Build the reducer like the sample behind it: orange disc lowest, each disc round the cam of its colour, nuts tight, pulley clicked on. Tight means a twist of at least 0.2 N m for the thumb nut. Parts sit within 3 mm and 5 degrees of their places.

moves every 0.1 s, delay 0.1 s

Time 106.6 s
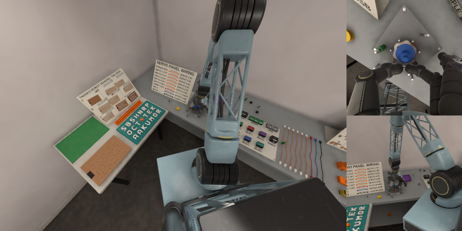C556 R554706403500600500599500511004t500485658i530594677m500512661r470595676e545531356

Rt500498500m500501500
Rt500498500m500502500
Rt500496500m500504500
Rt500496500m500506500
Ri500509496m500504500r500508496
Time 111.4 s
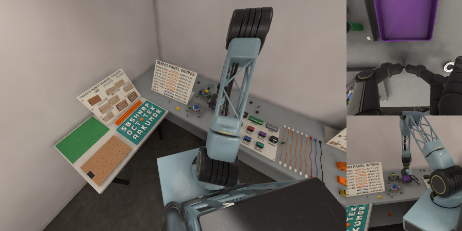C556 R593713411500600500579500439005t500484658i530625657m500512660r470621660e562541364

Rt500503498i500494505r500498501
R496496501i500494505m500495498r500499501
R489488501t500504498i500494505r500499500
R476479502i500493506m500494497r500499500
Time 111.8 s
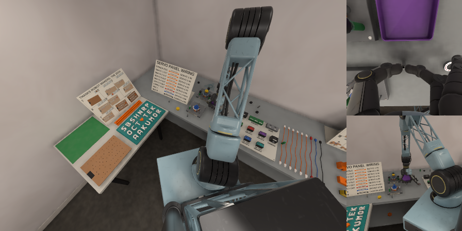C556 R591710412500600500579500439005t500484658i530618663m500512660r470616665e560540363

R461474504t500505498i500493505m500493497r500498502
R450474505t500506497i500496503m500492496r500492505
R447478506i500498501m500491496
R453486505t500507497m500490495r500492505
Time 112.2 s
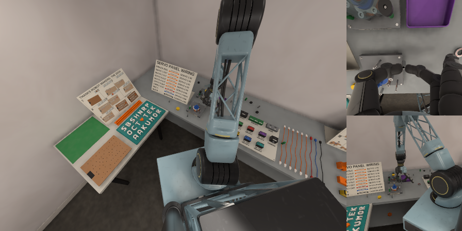C556 R572700414500600501579500439004t500484658i530609670m500512660r470608669e545532357

R466496504i500500499r500492505
R480502502i500502499r500492505
R492502501
hold
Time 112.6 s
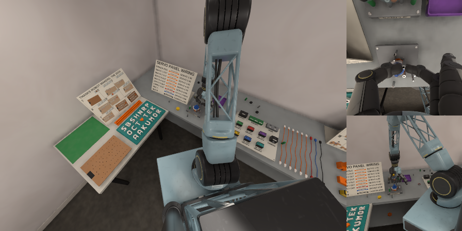C556 R562699415500600500579500439004t500484659i530606672m500512660r470600675e538532356

hold
hold
hold
R500501499
R499502498
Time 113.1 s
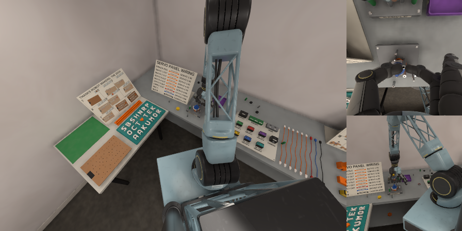C556 R562699415500600500579500439004t500484659i530608671m500512660r470599675e538532356

R499504497
R498505498
R499505499
R500504500
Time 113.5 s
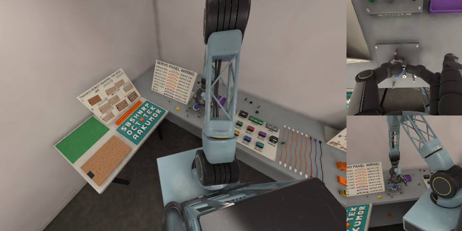C556 R561701414500600500579500439004t500484659i530608671m500512660r470599675e538533357

hold
hold
hold
R500505500
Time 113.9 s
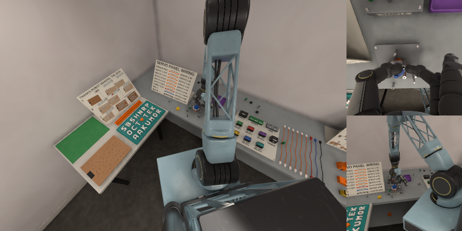C556 R561702414500600500579500439004t500484659i530608671m500512660r470599675e538533358

R501510500
R501512501
R500511500
R500507500
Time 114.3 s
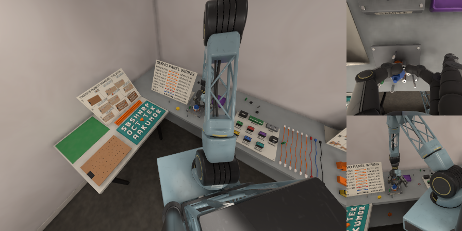C556 R561706414500600500579500439004t500484659i530608671m500512660r470599675e539536361

R500502500
hold
hold
hold
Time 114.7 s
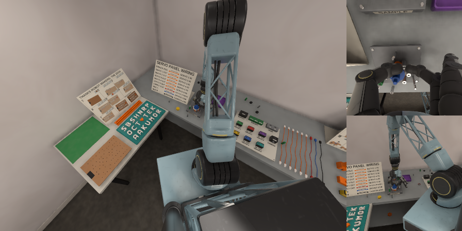C556 R561706414500600500579500439004t500485658i530608671m500512661r470599675e539536361

Rt500503498i500501500m500495497
Rt500501500m500499500
Rt500499500m500501500
Ri500501500
Rt500498500i500499501m500501500
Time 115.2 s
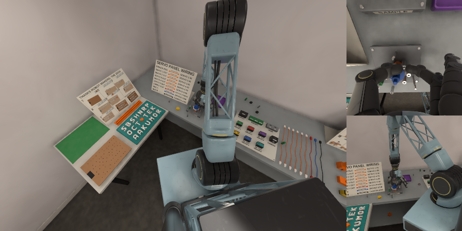C556 R561707414500600500579500439005t500485658i530608670m500513661r470599675e539536361

Rt500497501i500499501m500502500
Rt500494501m500505500
Rt500493501
Rt500493501
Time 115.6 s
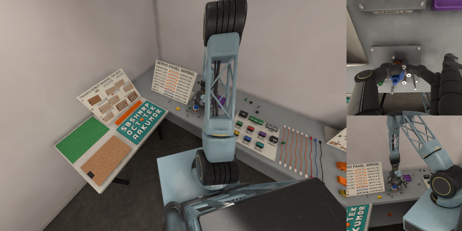C556 R561707414500600500579500439009t500483657i530607671m500515661r470599675e539536361

Rt500494501
Rt500495502
hold
R500495500t500498502e502497496
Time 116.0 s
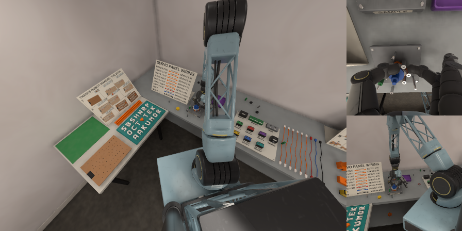C556 R561707414500600500579500439017t500477657i530607671m500518661r470599675e539536361

R500484500e500490489
R499475499t500502501i500506495r500509495
R497474498t500504499i500512491r500515491
R491481494i500509493r500518487
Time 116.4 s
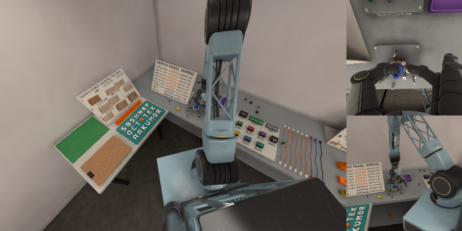C556 R561699414500600500579500439018t500477659i530608670m500518661r470604673e538530355

R481490486i500508494m500500499r500515488
R469499478499501500500i500512490r500511491
R459507472500502500500r500507494
R456513469r500504497
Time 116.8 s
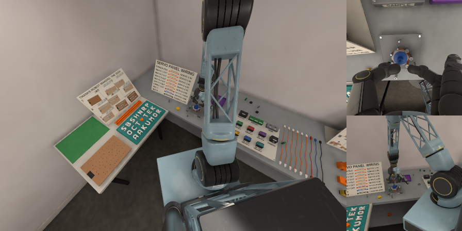C556 R551696407500600500578500438015t500479658i530617664m500518660r470621659e531526349

R458516470500501500500i500508493
R466517476i500505496
R478517484499501501500i500504496
R488513491i500501499
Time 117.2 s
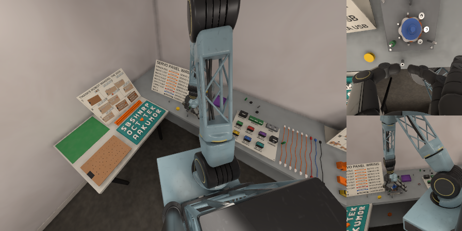C556 R535703395500600500577500437015t500479658i530624658m500518660r470624657e524528349

hold
hold
R501499500500500500500
hold
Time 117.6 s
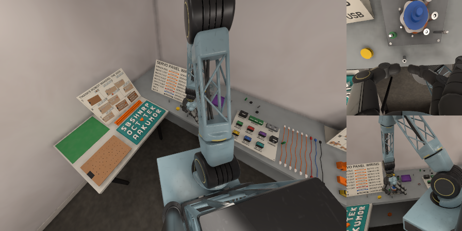C556 R533705394500600500577500436015t500479658i530625657m500518660r470624657e523528350

R500500500
hold
hold
R500506501
R501513501
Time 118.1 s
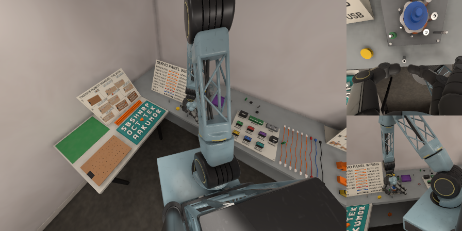C556 R533705394500600500577500436015t500479658i530625657m500518660r470624657e523529351

R502515501
R501513500
R500509499
R500506500
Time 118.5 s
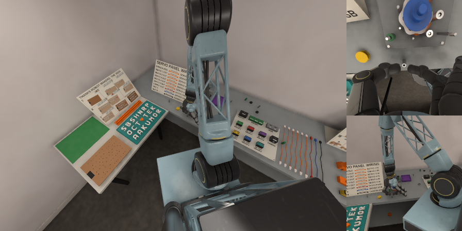C556 R533711394500600499577500436015t500479658i530625657m500518660r470624657e524533356

R500503500
hold
hold
hold
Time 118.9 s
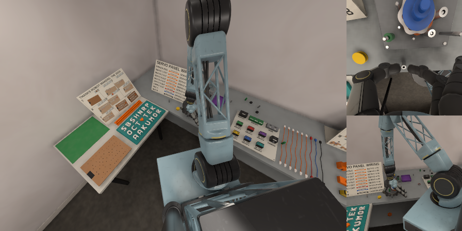C556 R533712394500600500577500436015t500480658i530625657m500518660r470624657e525533356

Rt500503500m500497500
Rt500505500m500495500
hold
Rt500504500m500495500
Rt500504500m500495500
Rt500499500m500499500
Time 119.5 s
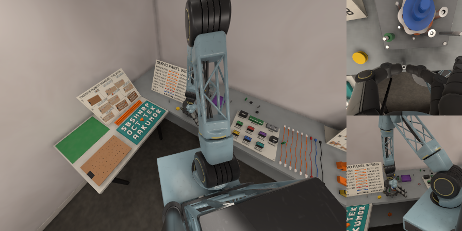C556 R533712394500600500577500436005t500484658i530625657m500513660r470624657e525533356

Rt500501498i500498502m500497497r500498501
Ri500495504m500496497r500494505
R500494500t500503498i500495505m500495498r500492506
R500483500i500495504
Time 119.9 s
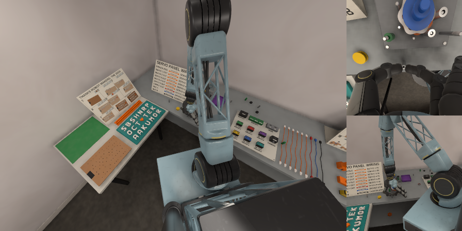C556 R533712394500600500577500436005t500484657i530621660m500512659r470620660e524533355

R501474501t500504499i500492506m500494498r500493505e498483479
R503469502500499500500t500505498i500492506m500494497r500493505e499481475
R509468509500496500500i500492506m500493496r500493505e502483478
R518470520500492499500t500506497i500492505m500492496r500492505e509488486
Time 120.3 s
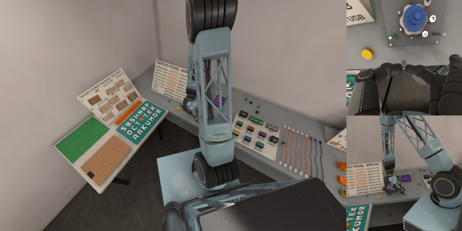C556 R534700395500600500578500437004t500484658i530613666m500512660r470612667e524525346

R527475530500489499500i500493504m500491495r500492505e516494496
R533480537499486500500t500507496i500494504m500490495r500492505e520501505
R534486539500486500500i500493504r500492504
R534494538500486500500r500492504
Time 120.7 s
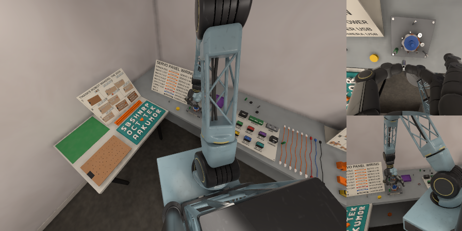C556 R546690409500600500588500452004t500484658i530605672m500512660r470602673e532524347

R527504530500488500500
R517515519500493500500i500497501r500496502
R508520510501497500500
R503520504i500497501
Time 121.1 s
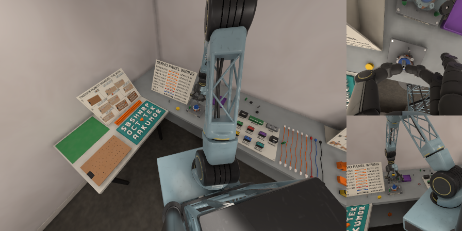C556 R556693420500600499594500466004t500484658i530599675m500511660r470596676e539530355

R500515500i500496501
R499507499
R500501500
hold
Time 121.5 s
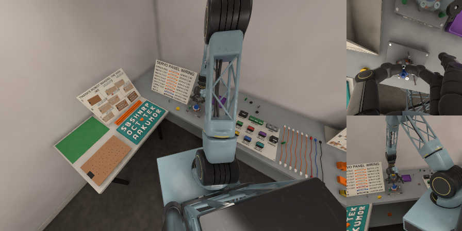C556 R556699420500600500594500466004t500484658i530594676m500511660r470595676e539533358

hold
hold
R500502498
R500504496
R500505496
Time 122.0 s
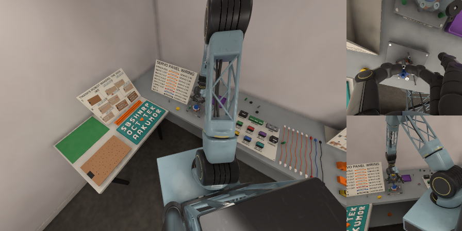C556 R556699420500600500594500466004t500484658i530594676m500511660r470595676e539533358

R499505497
R500504499
R500504500
hold
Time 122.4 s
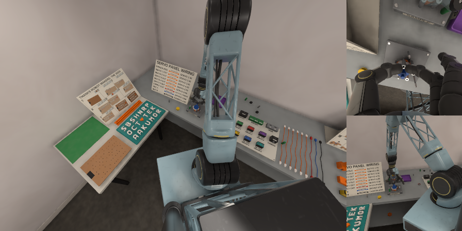C556 R556701419500600500594500466004t500484658i530594676m500511660r470595676e539534359

hold
hold
R500505500
R500510500
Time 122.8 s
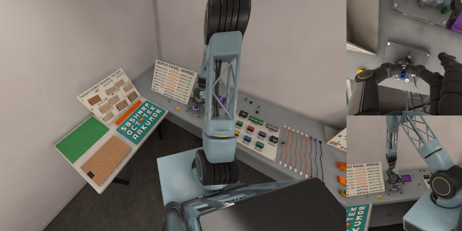C556 R556702419500600500594500466004t500484658i530594676m500511660r470595676e539534359

R500512500
R500511500
R500507500
hold
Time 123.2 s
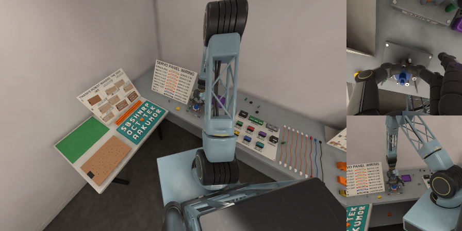C556 R556706419500600500594500466004t500484658i530594676m500511660r470595676e540537362

hold
Rt500505497m500493496
Rt500502499m500497499
Rt500499500m500501500
hold
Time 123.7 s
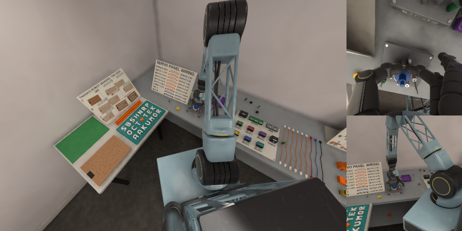C556 R556707419500600500594500466004t500484658i530594676m500512660r470595676e540537362

Rt500498500
Rm500502500
Rt500496500i500504498m500504500r500504498
Rm500506500
